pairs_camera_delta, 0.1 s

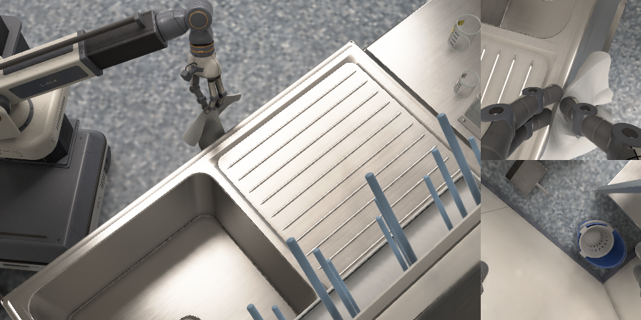R -841 345 1378, 0 41 91, 100 8 -4, 126, tips 0 -75 146, 12 74 147, -12 74 147. L -85 -142 1598, 5 82 56, -80 -31 51, 1, tips 0 8 146, 12 -6 148, -12 -14 146. Camera 2418, 0 -41 -91

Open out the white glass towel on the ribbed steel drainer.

R: position x=+0 y=+0 z=+0 | L: position x=+21 y=+20 z=-1 rotation rx=-0.8 ry=-1.8 rz=-0.8 grip=-1 thumb thumb_x=+0 thumb_y=-10 thumb_z=-4 index index_x=+0 index_y=+11 index_z=-4 middle middle_x=+0 middle_y=+3 middle_z=-1
